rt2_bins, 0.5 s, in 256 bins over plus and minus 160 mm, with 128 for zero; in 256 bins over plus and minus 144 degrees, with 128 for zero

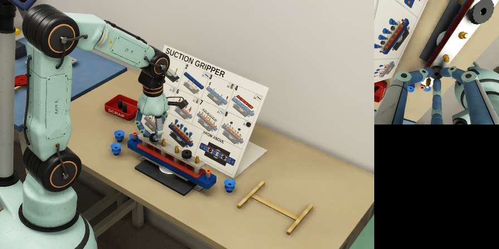R 301 27 976, 0 0 -100, -95 -31 0, 19, tips 0 -17 146, 15 9 145, -15 10 146. Base. Camera -428 -1112 1966, 49 65 -58, 81 -59 2

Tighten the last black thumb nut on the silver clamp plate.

0 128 128 135 128 128 155 214 128 124 129 133 131 129 122 133 130 128 128 128
